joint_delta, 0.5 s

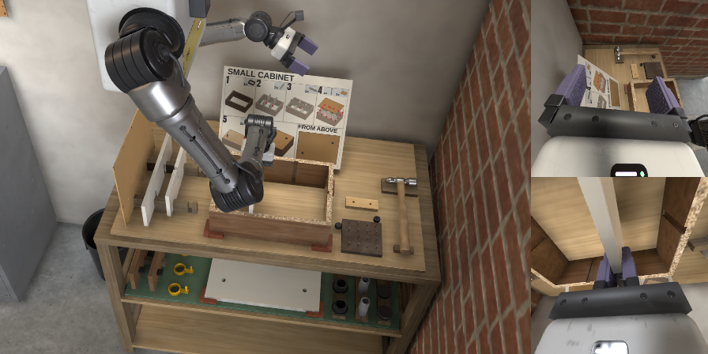R joints 31 3 -96 84 31 -78 -1, 243 88 179, 0 0 -100, -100 -1 0, 12. L joints -31 14 16 136 32 -44 164, 352 324 434, 89 -13 -44, -18 -98 -6, 94. Torso joints 671. Base. Camera 353 -1102 1416, -5 69 -73, 99 12 5

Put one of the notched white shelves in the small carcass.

R496496499480497515493494
